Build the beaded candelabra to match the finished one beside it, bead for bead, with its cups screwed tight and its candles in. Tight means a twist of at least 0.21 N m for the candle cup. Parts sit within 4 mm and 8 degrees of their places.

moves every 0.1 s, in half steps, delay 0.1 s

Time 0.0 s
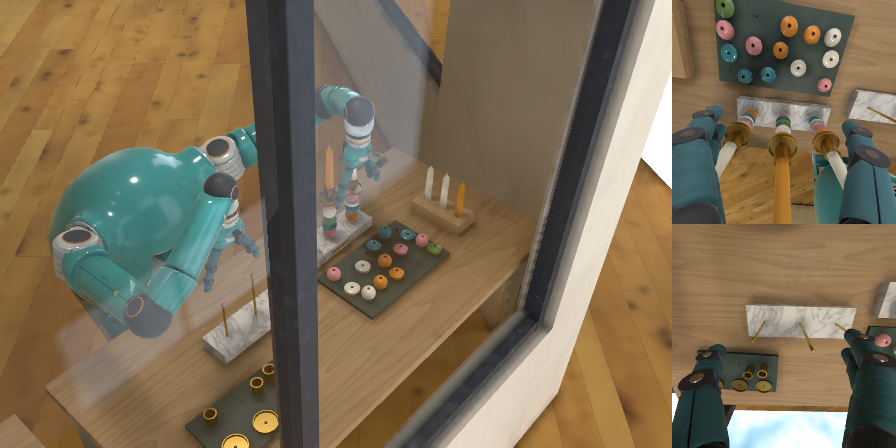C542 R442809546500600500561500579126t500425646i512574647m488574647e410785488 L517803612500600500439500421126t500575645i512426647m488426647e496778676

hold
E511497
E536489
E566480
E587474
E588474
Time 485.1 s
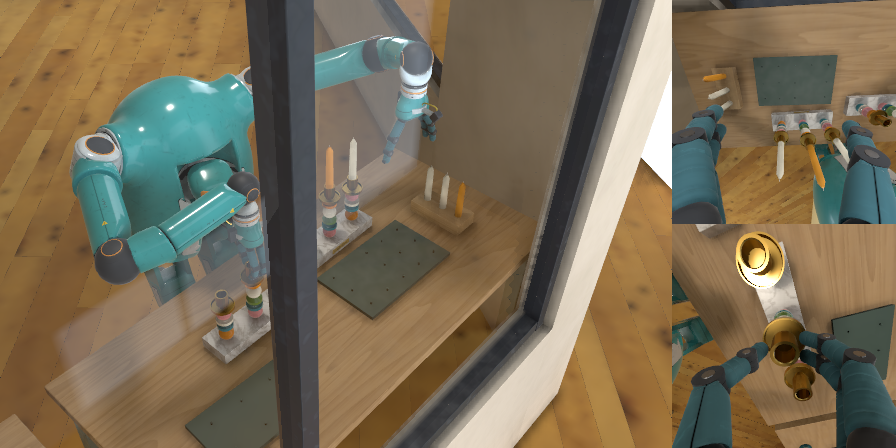C542 R453813551500600499562499422034t500474646i512525647m488525647e394766507 L547765608500600500426500433126t500575645i512426647m488426647e531740673

R500498500499398502500
R500500500499400502500
R500500500502398501500
R500502500502398501500
R501500498500398500500
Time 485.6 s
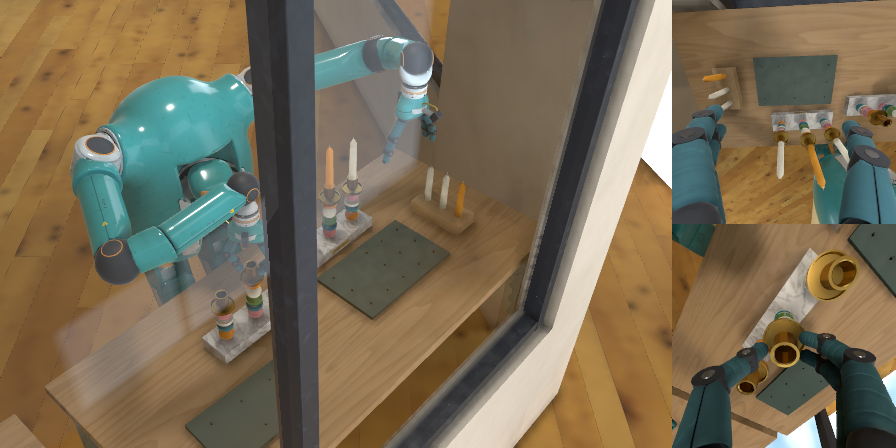C542 R453812551500600500600500507034t500474646i512525647m488525647e394766507 L547765608500600500426500433126t500575645i512426647m488426647e531740673

R502500501499398502500
R502500501499398502500
R502500501500398500500
R500500500500398500500
R498500499500400500500
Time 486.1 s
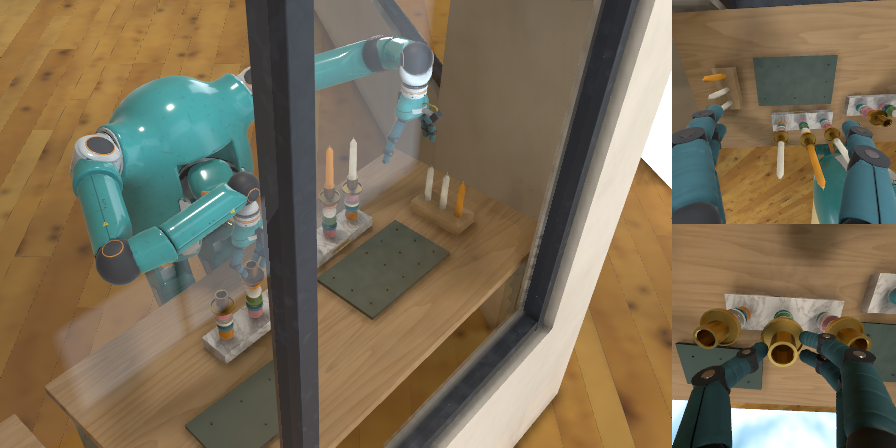C542 R454812551500600499550500586034t500474646i512525647m488525647e395766507 L547765608500600500426500433126t500575645i512426647m488426647e531740673

R500500500499400502500
R500500500499398502500e500492500
R500502500502398501500
R500500500502398501500
R500502500500400500500
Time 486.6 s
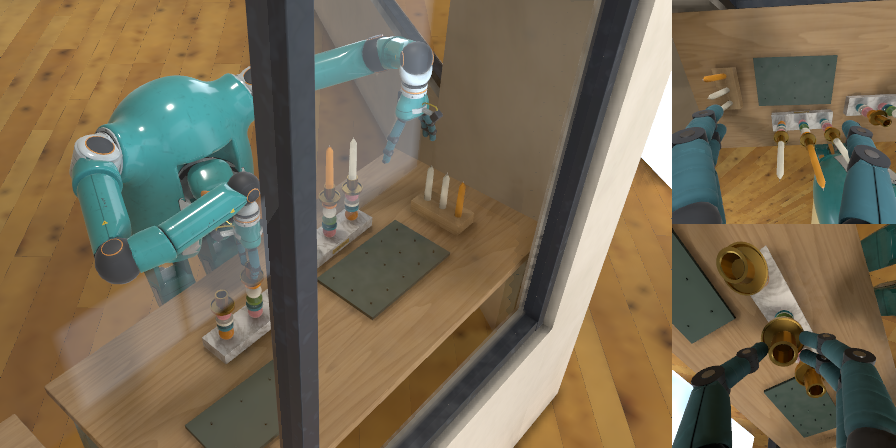C542 R453813551500600500458500591034t500474646i512525647m488525647e394765507 L547765608500600500426500433126t500575645i512426647m488426647e531740673

R500500500500398500500
R500500500500398500500
R500500500500398500500
R500500500500400500500
R500500500500400500500
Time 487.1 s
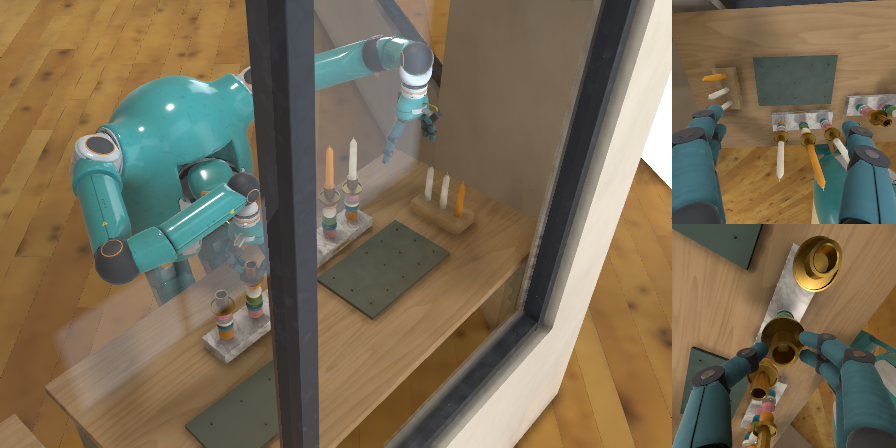C542 R454813551500600500401500517034t500474646i512525647m488525647e394766507 L547765608500600500426500433126t500575645i512426647m488426647e531740673

R500500500499398502500
R500500500499418502500
R500500500500456500500
hold
hold
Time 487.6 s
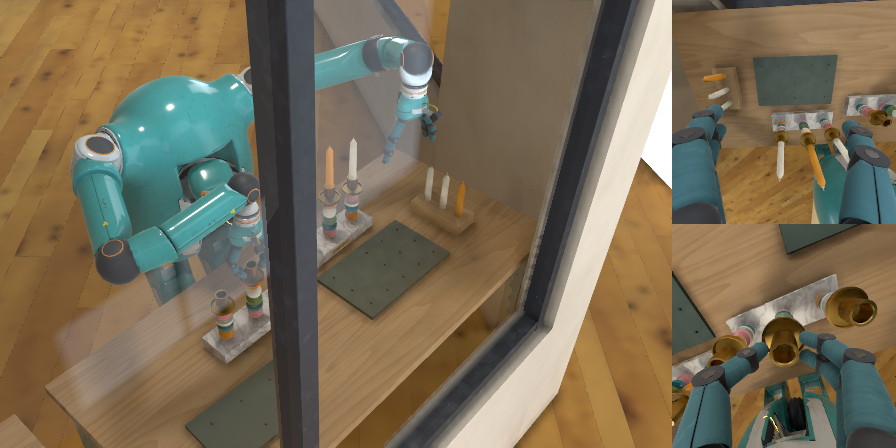C542 R454813551500600499413499451034t500474646i512525647m488525647e395766507 L547765608500600500426500433126t500575645i512426647m488426647e531740673

Rt500504500i500497500m500496500
Rt500506500i500495500m500494500
hold
Rt500506500i500495500m500494500
Rt500501500i500495500m500494500
Rt500500499i500495500m500494500
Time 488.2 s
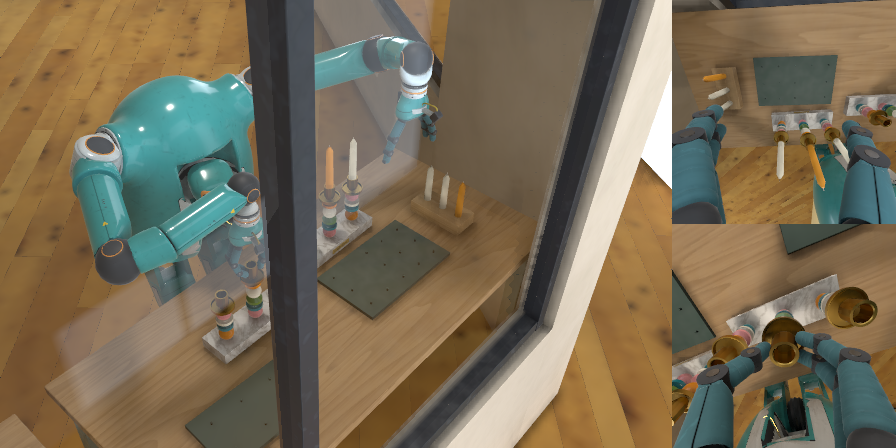C542 R454813551500600499412499452024t500478646i512520647m488519647e394766507 L547765608500600500426500433126t500575645i512426647m488426647e531740673

Rt500504499i500499500m500498499
Rt500509497i500497499m500496498
Rt500514496i500495498m500494497
Rt500514495i500493497m500492497
Rm500491497
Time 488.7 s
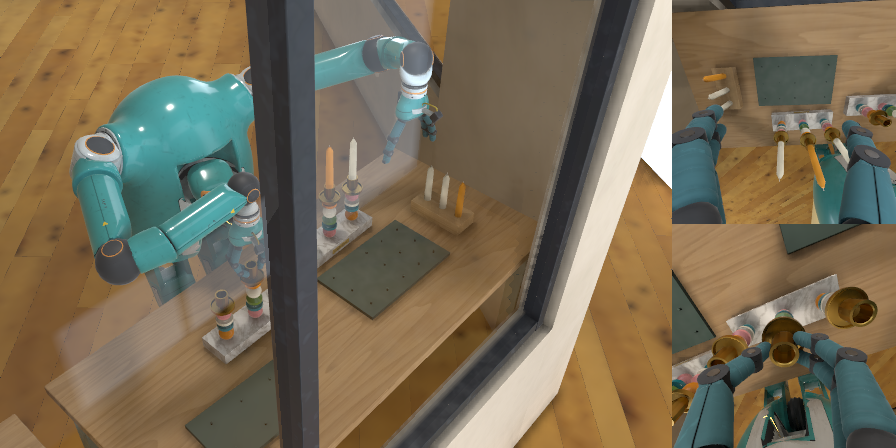C542 R454813551500600499412499452022t500479646i512518647m488518647e395766507 L547765608500600500426500433126t500575645i512426647m488426647e531740673

R498500499500504500500i500492497
R500500500500534500500
R500500500500570500500
R500500500500586500500
R499500497500590500500
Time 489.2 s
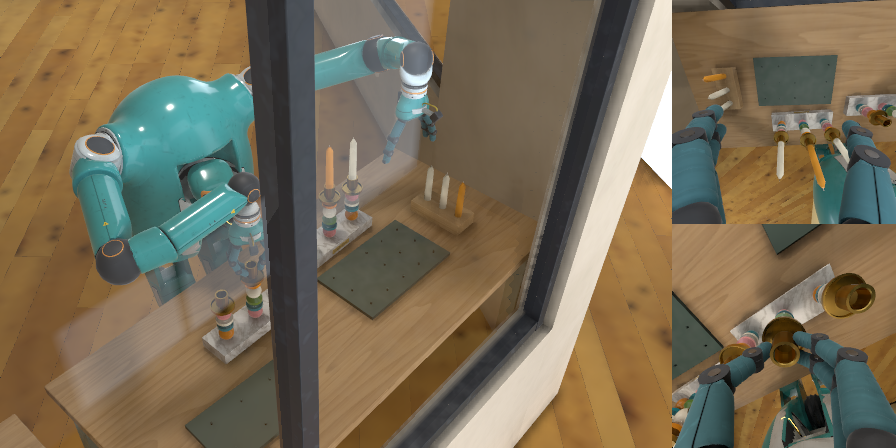C542 R454813551500600499403499477021t500480646i512518646m488517647e395766507 L547765608500600500426500433126t500575645i512426647m488426647e531740673

R499500497500592500500
R500500500498590499500
R500502500498590499500
R498502499501590498500
R498502499501590498500
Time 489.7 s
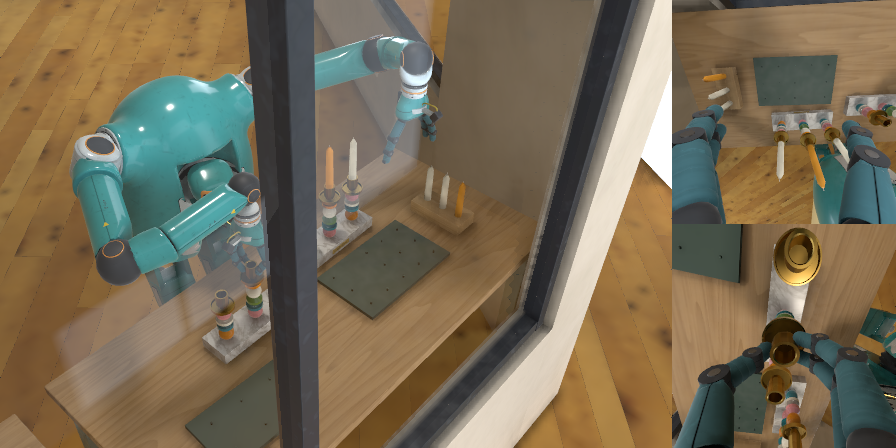C542 R454813551500600499418500558021t500480646i512518646m488518647e395767507 L547765608500600500426500433126t500575645i512426647m488426647e531740673

R500502500500590500500
R500500500500590500500
R498500499500590500500
R498502499500590500500
R500502500500590500500
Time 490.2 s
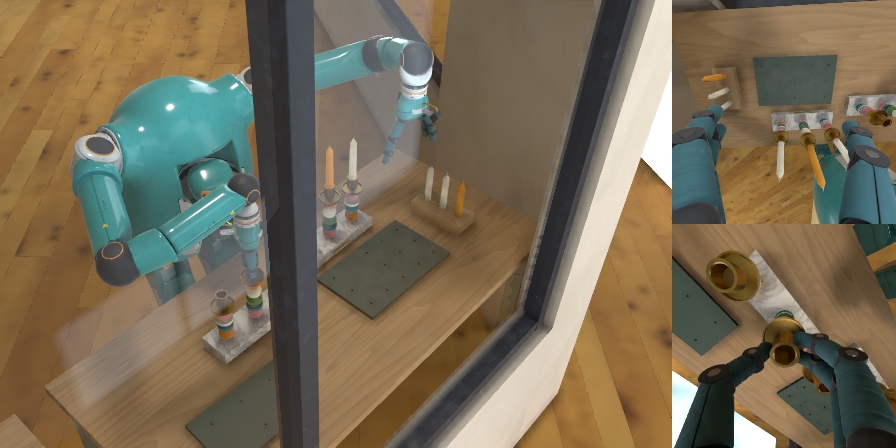C542 R453813551500600500490500600021t500480646i512518646m488518647e394767507 L547765608500600500426500433126t500575645i512426647m488426647e531740673

R500500500500588500500
R498500499500590500500
R500500500498590499500
R500500500498590499500
R500500500500590500500
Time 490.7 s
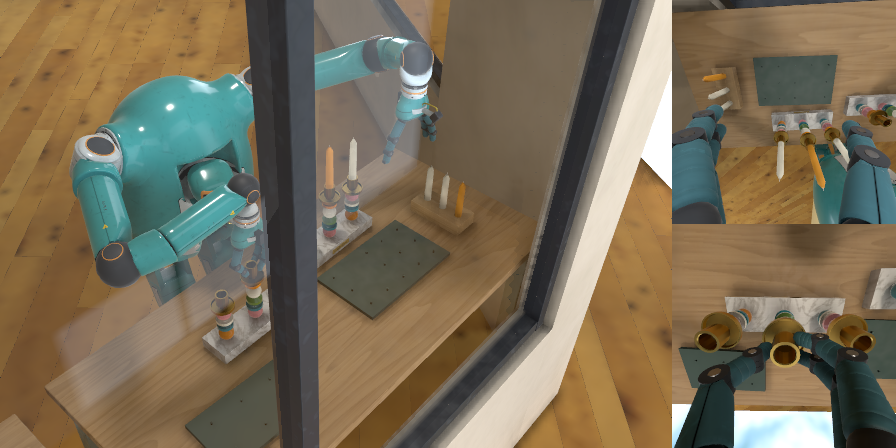C542 R453813551500600499569501573021t500480645i512518646m488518647e394768507 L547765608500600500426500433126t500575645i512426647m488426647e531740673

R500500500501590498500
R500500500500590500500
R500500500500592500500
R500502500498590499500
R500502500498590499500
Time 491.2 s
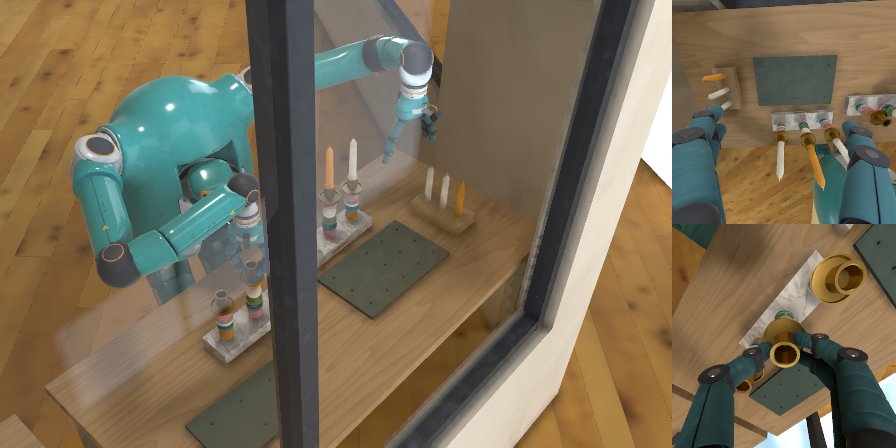C542 R453813551500600500600500496021t500480645i512518646m488518647e395769508 L547765608500600500426500433126t500575645i512426647m488426647e531740673

R500502500500590500500
R501502498500590500500
R500500500500590500500
R500500500501590498500
R500502500501590498500
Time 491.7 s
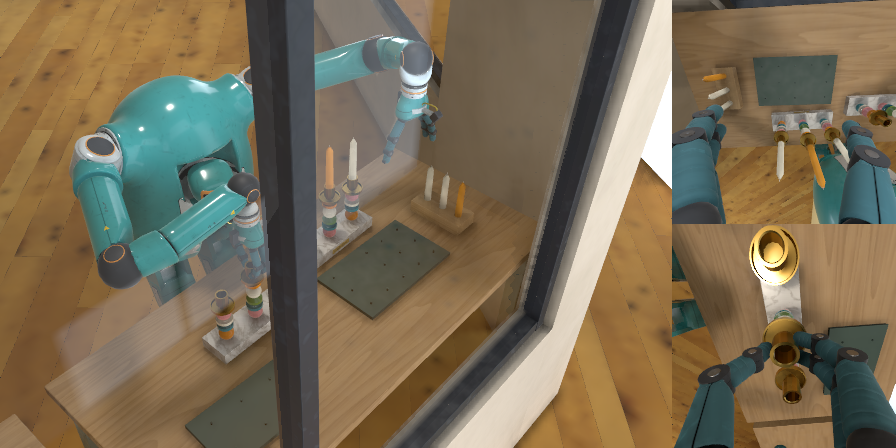C542 R453813551500600499562500422021t500480645i512518646m488518647e395770508 L547765608500600500426500433126t500575645i512426647m488426647e531740673

R500502500500590500500
R501502498500590500500
R501500498500590500500
R500500500500590500500
R500500500498586499500
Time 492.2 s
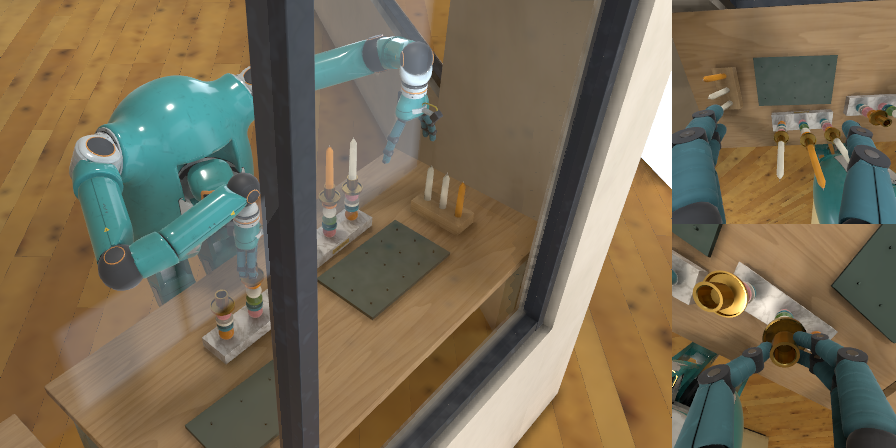C542 R454813551500600500482500402021t500480645i512518646m488517647e395771508 L547765608500600500426500433126t500575645i512426647m488426647e531740673

R498500499498556499500
R498500499500520500500
hold
hold
Rt500506498i500496498m500495498
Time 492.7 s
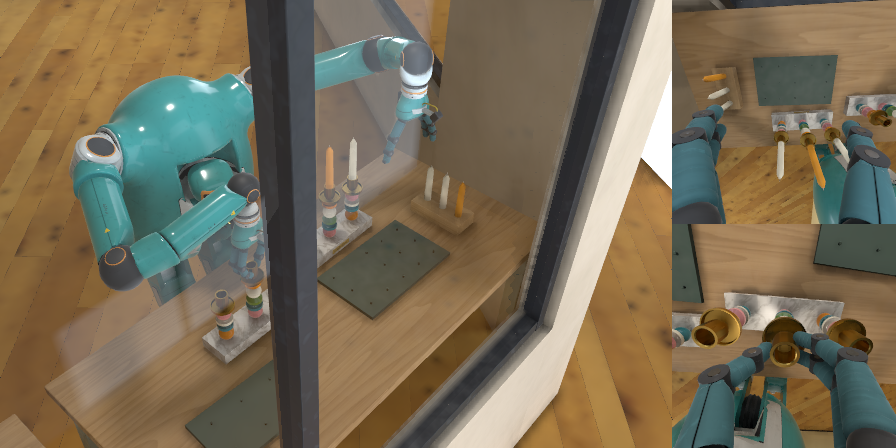C542 R454813551500600499443499418022t500479646i512518646m488518647e395771508 L547765608500600500426500433126t500575645i512426647m488426647e531740673

Rt500501500i500499500m500499500
Rt500499500i500501500m500501500
Rt500498500i500503500m500503500
R500502500t500497500i500504500m500504500
Rt500496500i500506500m500507500
Rt500496499
Rt500498500
Rm500501500
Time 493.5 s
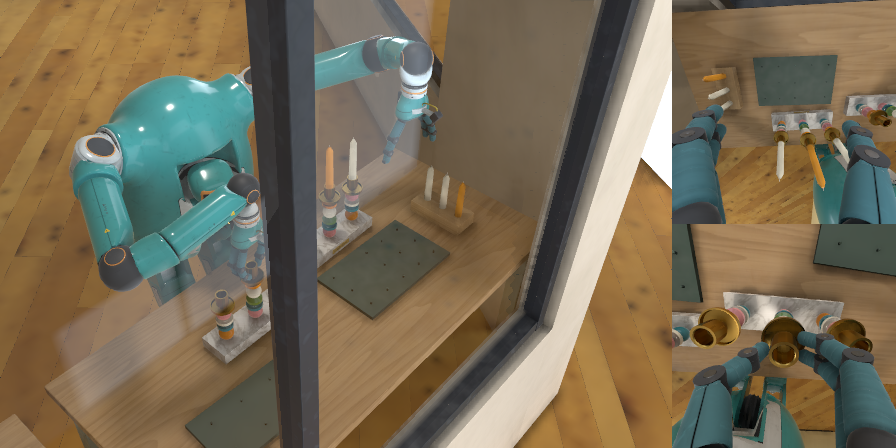C542 R453813551500600499443499418032t500474646i512524646m488524647e395771508 L547765608500600500426500433126t500575645i512426647m488426647e531740673

hold
R500498500
R501496498e499486497
R501496498500480500500e495462493
R501496498500440500500e493448492
R500498500500410500500
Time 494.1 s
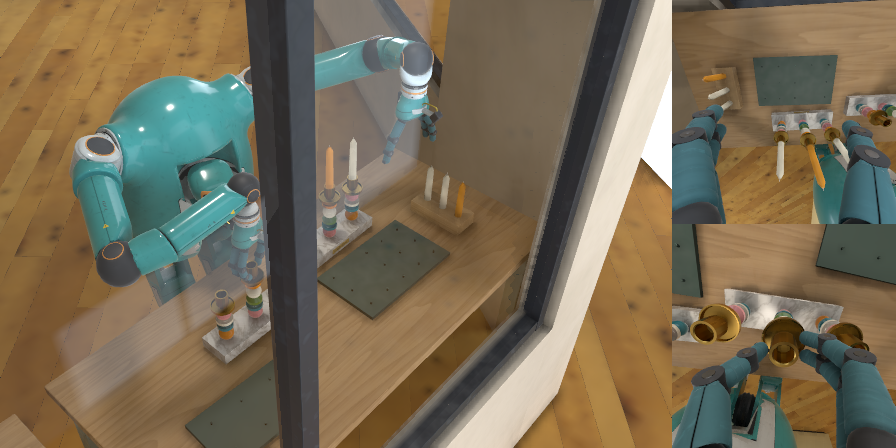C542 R454813551500600499454499411034t500474646i512525646m488525647e395768507 L547765608500600500426500433126t500575645i512426647m488426647e531740673

R500500500502400501500
R500500500502398501500
R500500500500400500500
R500500500500400500500e500494500
R498500499500398500500
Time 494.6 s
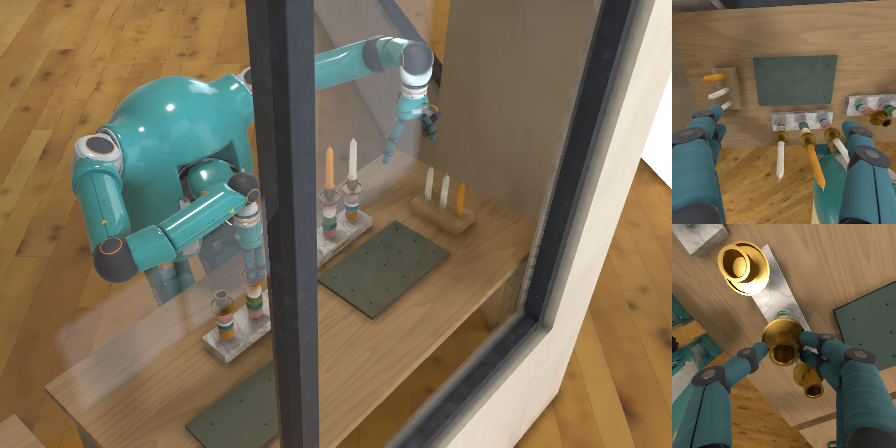C542 R454813551500600500546500411034t500474646i512525646m488525647e394764507 L547765608500600500426500433126t500575645i512426647m488426647e531740673

R501500498500398500500
R500500500500398500500
R500500500499398502500
R500500500499398502500
R500500500500398500500
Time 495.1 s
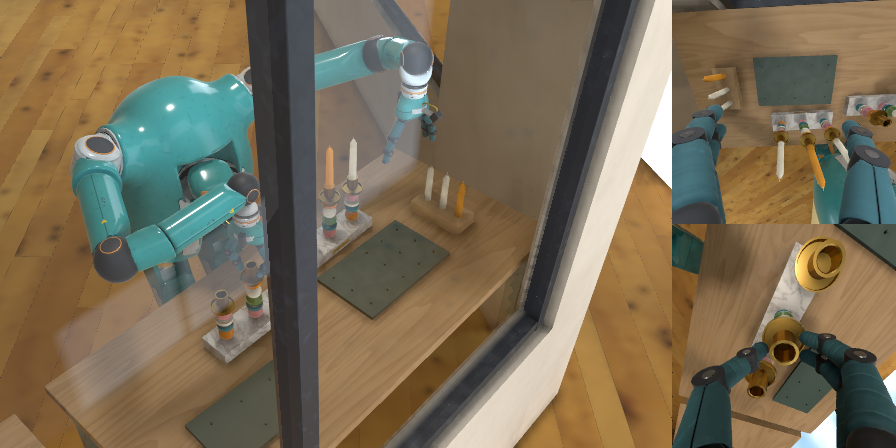C542 R453813551500600499599500487034t500474646i512525646m488525647e394764507 L547765608500600500426500433126t500575645i512426647m488426647e531740673

R500500500500400500500
R500500500499400502500
R499500502501398503500
R499500502502398501500
R500500500500400500500
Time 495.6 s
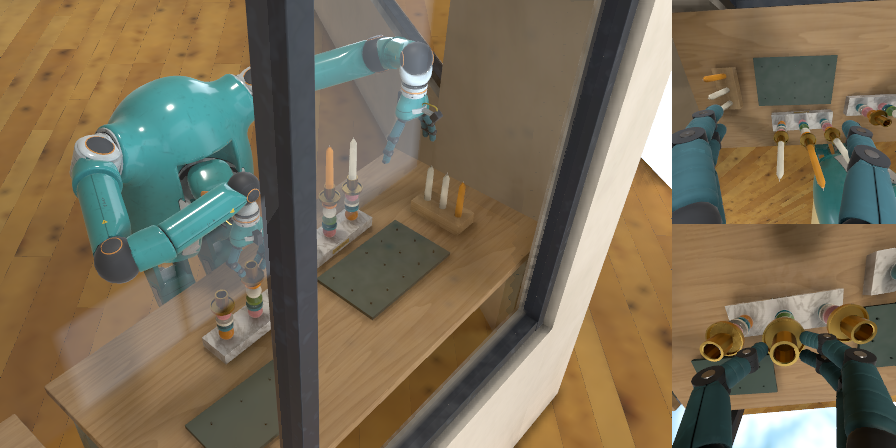C542 R453812551500600500567501575034t500474646i512525646m488525647e394764507 L547765608500600500426500433126t500575645i512426647m488426647e531740673

R499500497500400500500e498494499
R500500500500396500500
R500500500500398500500
R500500500499398502500
R500500500499398502500
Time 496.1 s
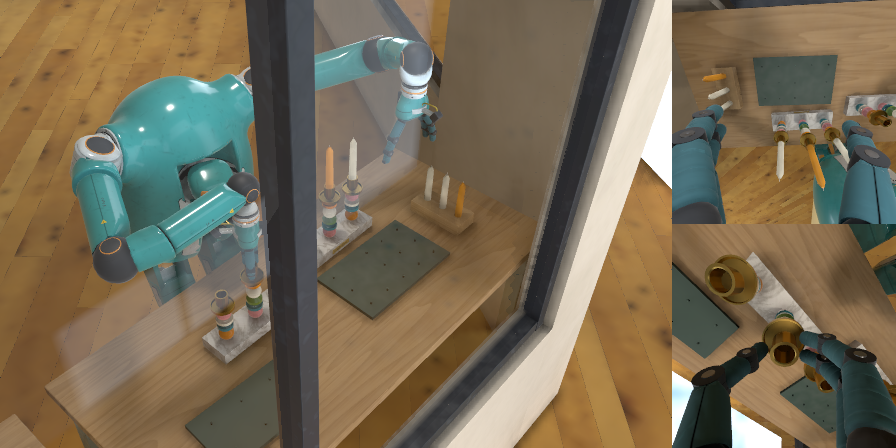C542 R453812551500600500477500597034t500474646i512525646m488525647e394764507 L547765608500600500426500433126t500575645i512426647m488426647e531740673

R502500501500398500500
R500500500500398500500
R500500500500398500500
R500500500500398500500
R500500500499400502500
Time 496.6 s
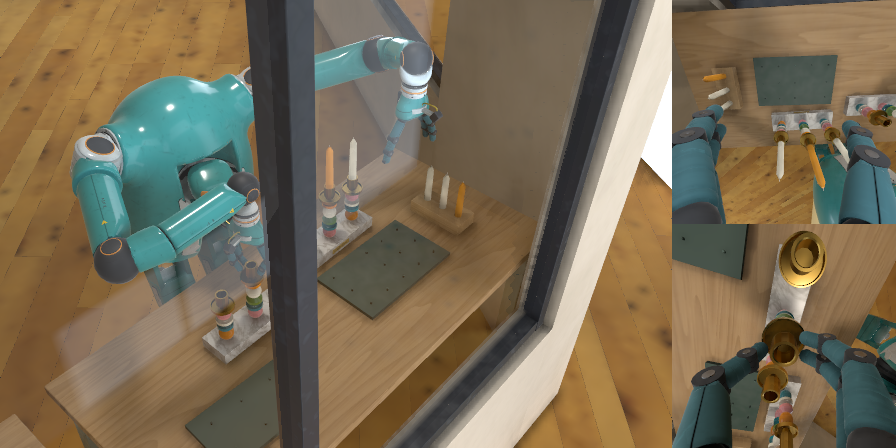C542 R453812551500600499406500535034t500474646i512525646m488525647e394765507 L547765608500600500426500433126t500575645i512426647m488426647e531740673

R500500500499400502500
R500500500502398501500e498494499
R500500500502418501500
R500500500500460500500
R500500500
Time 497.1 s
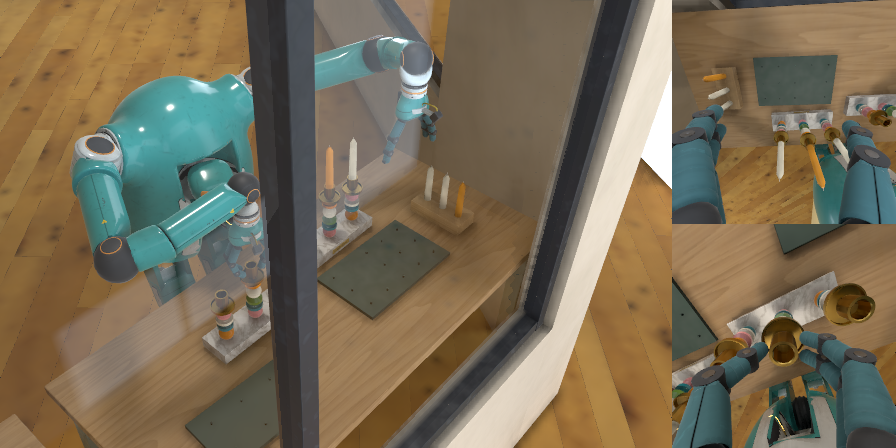C542 R453812551500600500411499454034t500474646i512525646m488525647e394764507 L547765608500600500426500433126t500575645i512426647m488426647e531740673

R500500500500498500500
hold
hold
Rt500506500i500495501m500494500
Ri500495501
Rt500506500i500495500
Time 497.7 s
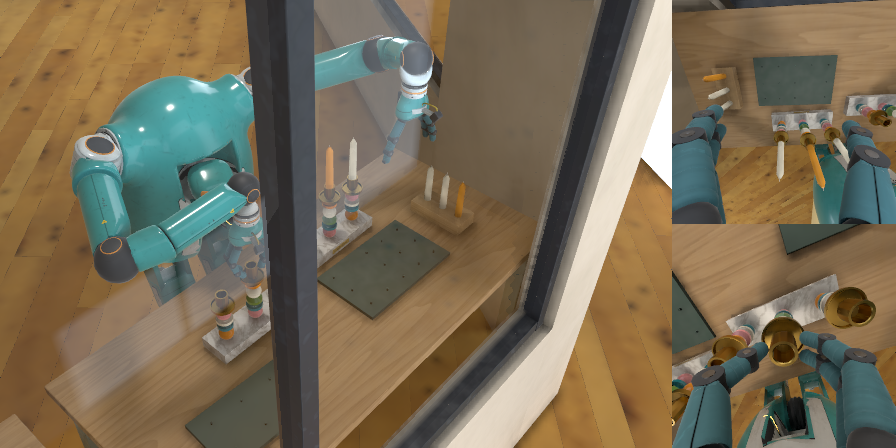C542 R453812551500600500412499452033t500475646i512525647m488524647e394764507 L547765608500600500426500433126t500575645i512426647m488426647e531740673

Rt500501500i500494500m500494500
Ri500493499m500494499
Rt500500499m500494500
Rt500505498i500497499m500497499
Rt500515495i500493497m500492497
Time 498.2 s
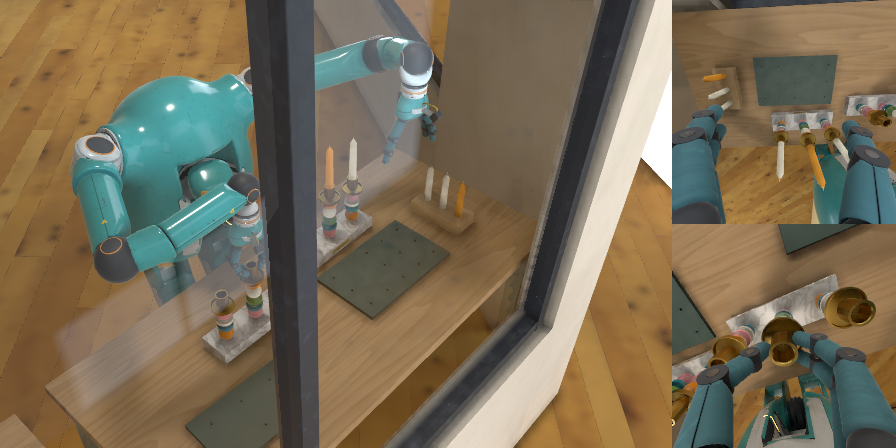C542 R453812551500600500412499452023t500477646i512517647m488517647e394764507 L547765608500600500426500433126t500575645i512426647m488426647e531740673

Rt500523491i500487494m500486494
Rt500525489i500484493m500483493
Rm500483493
R498500499500514500500t500523490i500484494
R498500499500540500500
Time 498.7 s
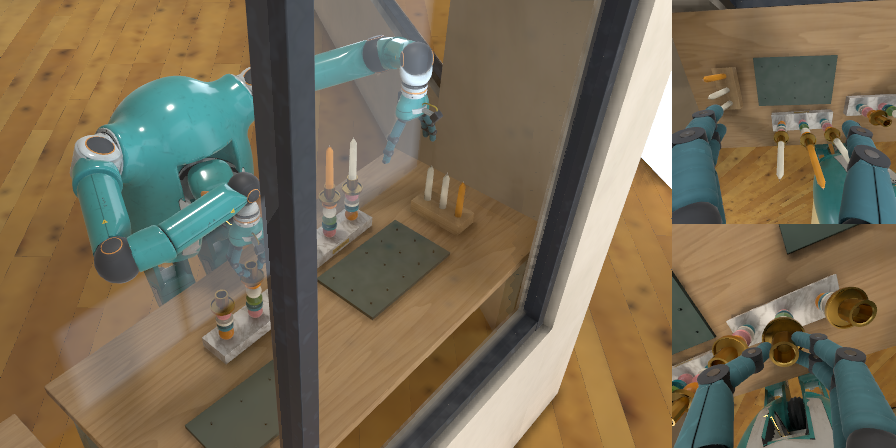C542 R454813551500600500412499453020t500480645i512516646m488516647e394764507 L547765608500600500426500433126t500575645i512426647m488426647e531740673

R499500497498560499500
R499500497498566499500
R499500497500566500500
R499500497500568500500
R499500497500568500500
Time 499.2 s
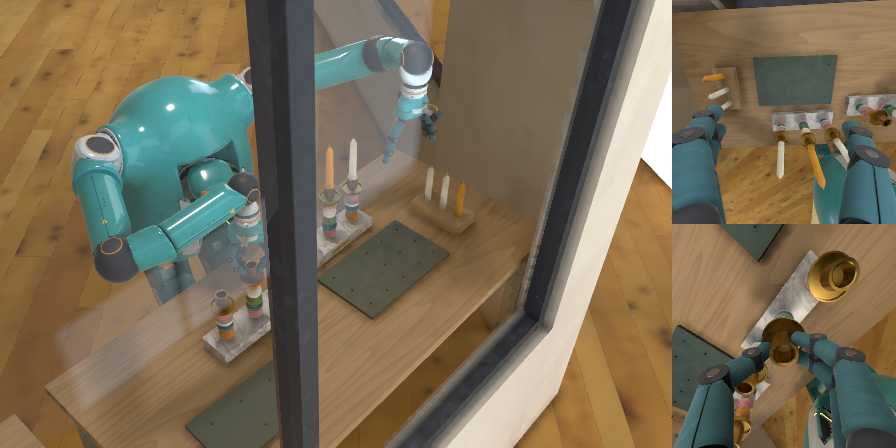C542 R454813551500600500400500508020t500480645i512516646m488516647e394765507 L547765608500600500426500433126t500575645i512426647m488426647e531740673

R498500499500568500500
R498500499498568499500
R499500497498568499500
R501498498500568500500
R501498498501566498500
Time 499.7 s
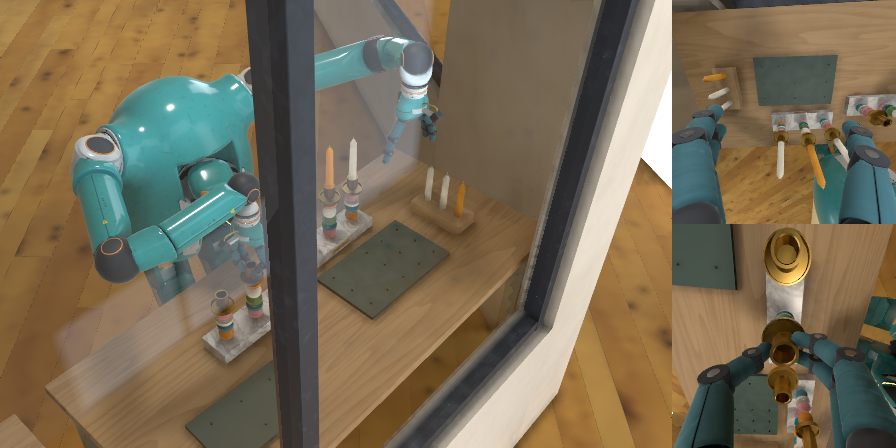C542 R453813551500600499425500566020t500480645i512516646m488517647e394765507 L547765608500600500426500433126t500575645i512426647m488426647e531740673

R500498500501568498500
R500500500500568500500
R500500500500566500500
R500500500498566499500e498492499
R501500498498568499500
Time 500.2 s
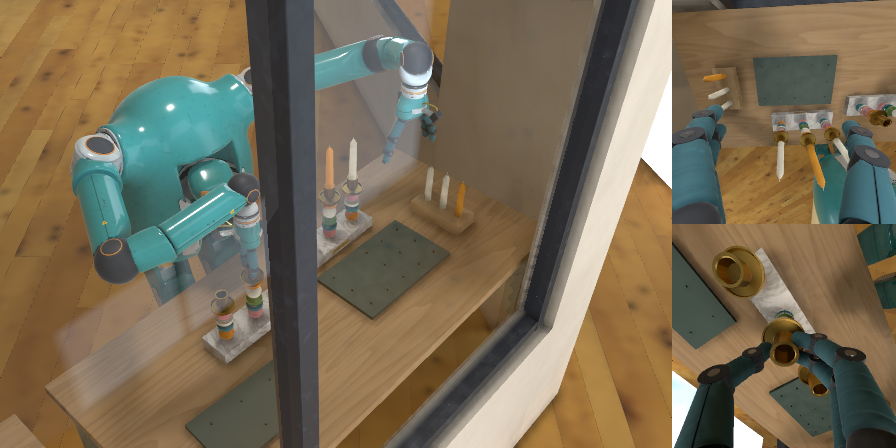C542 R453813551500600500479500598020t500480645i512516646m488517647e394765507 L547765608500600500426500433126t500575645i512426647m488426647e531740673

R501500498500568500500
R501500498500568500500m500482492
R501500498500568500500
R501500498498566499500
R501500498498568499500
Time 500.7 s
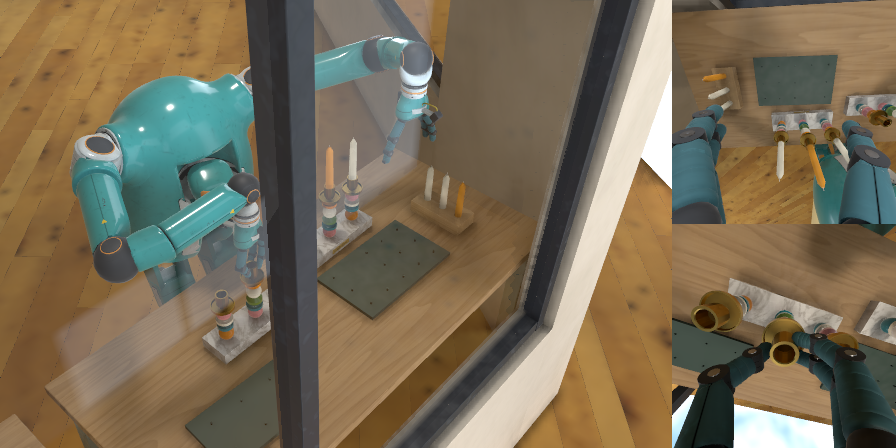C542 R453813551500600500541500591019t500480645i512516646m488517646e394764507 L547765608500600500426500433126t500575645i512426647m488426647e531740673

R500500500500560500500
R500500500500542500500
R501500498500528500500
R500498500500524500500
R500498500500522500500
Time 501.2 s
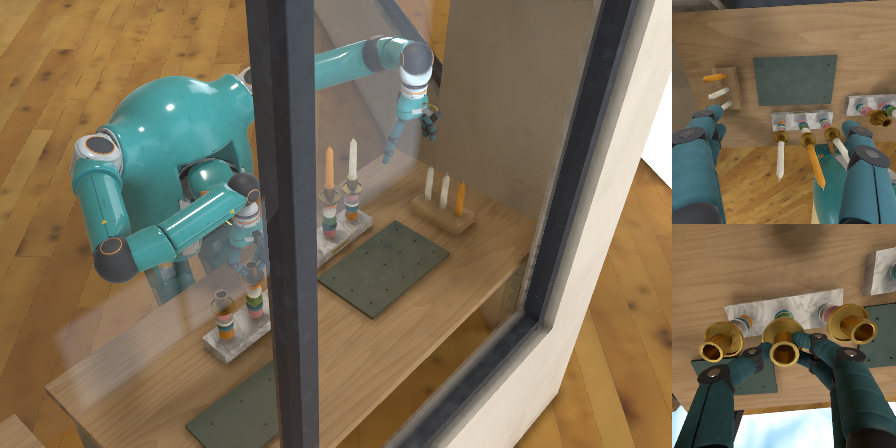C542 R453813551500600500575500566019t500480645i512516646m488517646e394765507 L547765608500600500426500433126t500575645i512426647m488426647e531740673

R500500500500522500500
R500500500498522499500
R500498500498524499500
R500498500500524500500
R500498500500522500500
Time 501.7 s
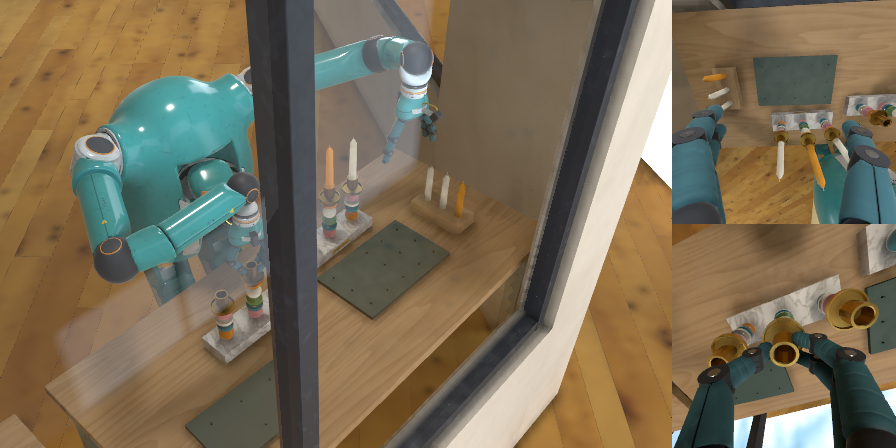C542 R453813551500600499587500549020t500480645i512516646m488517646e394765507 L547765608500600500426500433126t500575645i512426647m488426647e531740673

R501498498500522500500
R501498498500524500500
R500498500500524500500
R500500500500524500500
R500500500500522500500
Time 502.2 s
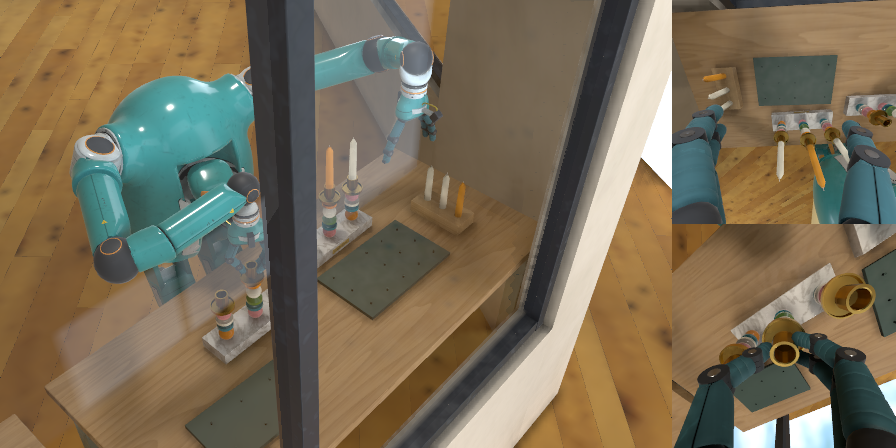C542 R453813551500600499596500529020t500480645i512516646m488517646e394765507 L547765608500600500426500433126t500575645i512426647m488426647e531740673

R500498500500522500500
R500498500500524500500
R500498500500524500500
R500498500500518500500
R500500500500510500500
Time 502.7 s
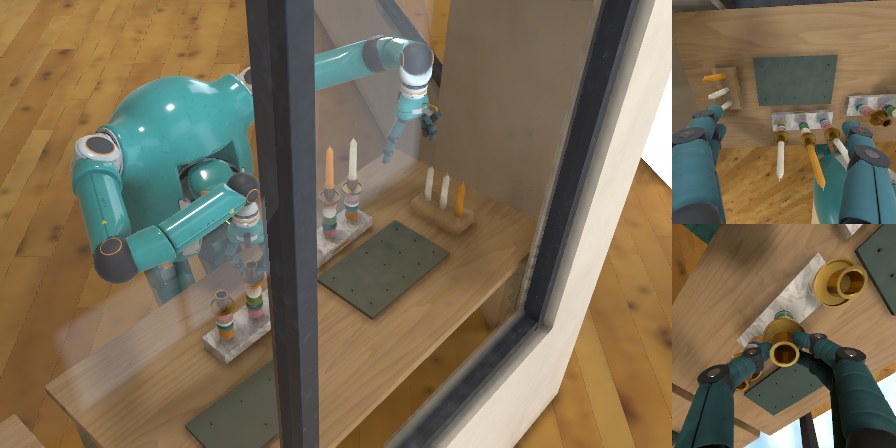C542 R453813551500600500600500509020t500480645i512516646m488517646e394765507 L547765608500600500426500433126t500575645i512426647m488426647e531740673

hold
R500500500500500500500
hold
R500500500500500500500
hold
hold
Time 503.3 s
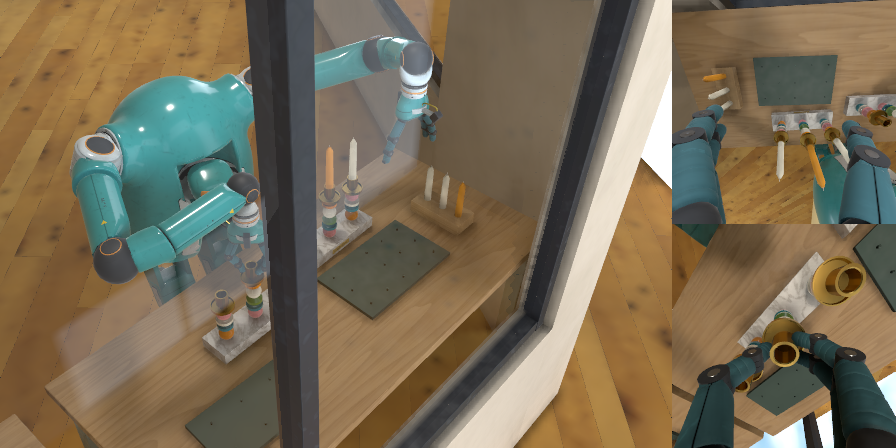C542 R453813551500600500600500508019t500480645i512516646m488517646e394765507 L547765608500600500426500433126t500575645i512426647m488426647e531740673

R500498500500506500500
R500498500500514500500
R500498500500516500500
R500500500500516500500
R500500500500516500500
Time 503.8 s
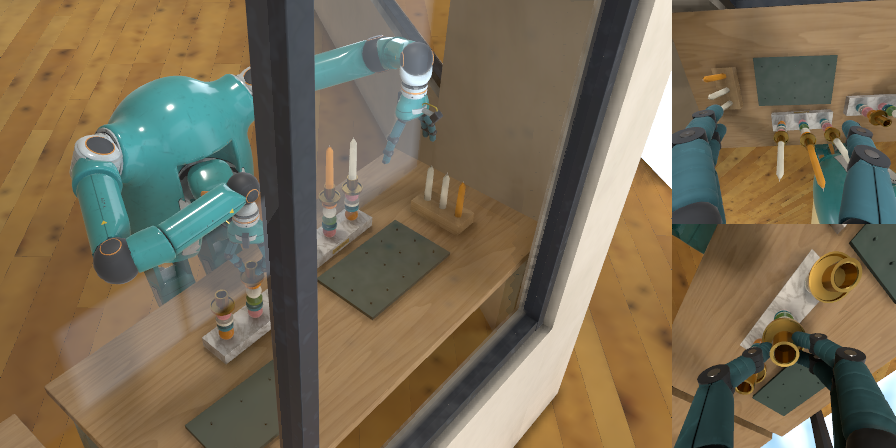C542 R453813551500600500600500499020t500480645i512516646m488517646e394765507 L547765608500600500426500433126t500575645i512426647m488426647e531740673

R500498500500516500500
R500500500500516500500
R500500500500516500500
R500500500500516500500
R500500500500516500500
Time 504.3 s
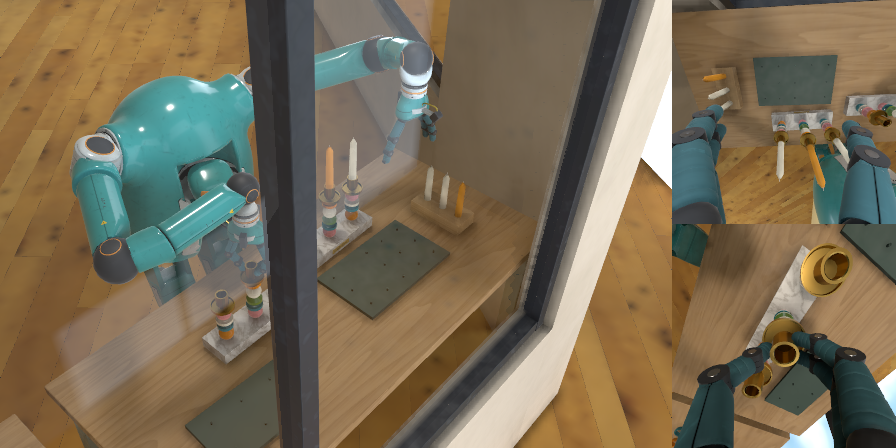C542 R453813551501600500599499485019t500480645i512516646m488517646e394765507 L547765608500600500426500433126t500575645i512426647m488426647e531740673

R500500500500516500500
R500500500500516500500
R500500500500516500500
R500500500500514500500
R500500500499514502500
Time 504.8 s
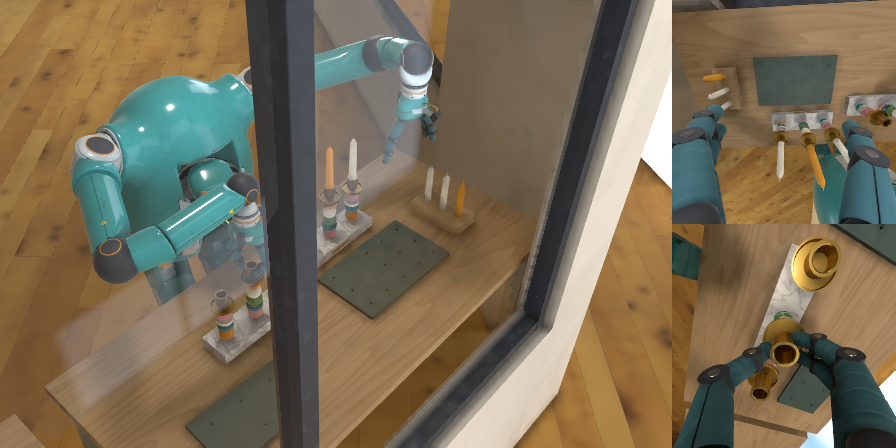C542 R453813551501600500596499471020t500480645i512516646m488517646e394765507 L547765608500600500426500433126t500575645i512426647m488426647e531740673

R500500500499516502500
R500500500500516500500
R500500500500516500500
R500500500500516500500
R500500500500516500500
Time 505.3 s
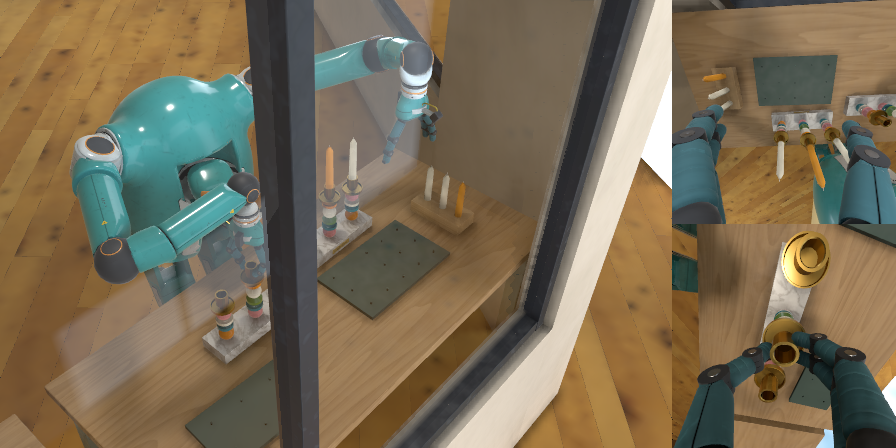C542 R453813551500600499591500459020t500480645i512516646m488517646e394765507 L547765608500600500426500433126t500575645i512426647m488426647e531740673

R500500500500516500500
R500500500500516500500
R500498500500516500500
R500498500500516500500
R500498500500516500500
